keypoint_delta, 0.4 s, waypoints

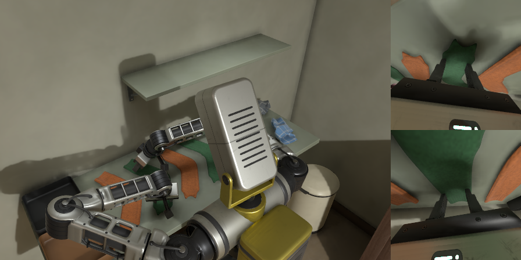R -230 899 953, -48 84 26, -48 0 -88, 44. L -118 898 772, -5 89 45, -99 0 -11, 46. Base. Camera 917, 0 60 80, 100 0 0

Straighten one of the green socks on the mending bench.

R500502500 L500502500
